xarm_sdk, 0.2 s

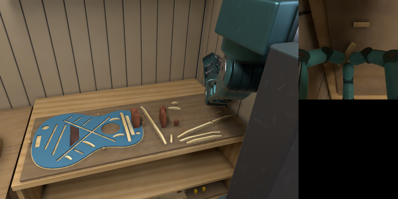R 526 -269 40, 0 0 -100, 51 86 0, 9, tips 0 -15 137, 10 6 136, -10 6 135. Base. Camera -330 361 665, 82 -24 -52, -28 -96 0
arm.set_servo_cartesian([525.6, -268.7, 40.4, 179.9, 0.2, 149.4])
arm.set_gripper_position(49)
arm.move_thumb(0.0, -15.0, 136.6)
arm.move_index(9.6, 5.5, 135.9)
arm.move_middle(-10.2, 5.9, 135.2)
base.move(0.0, 0.0, 0.0)

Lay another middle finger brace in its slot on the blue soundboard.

arm.set_servo_cartesian([525.7, -268.7, 40.9, 179.9, 0.1, 149.4])
arm.set_gripper_position(0)
arm.move_thumb(0.0, -8.4, 132.7)
arm.move_index(5.6, 1.6, 132.9)
arm.move_middle(-8.2, 2.9, 133.2)
base.move(-0.2, 0.0, 0.0)
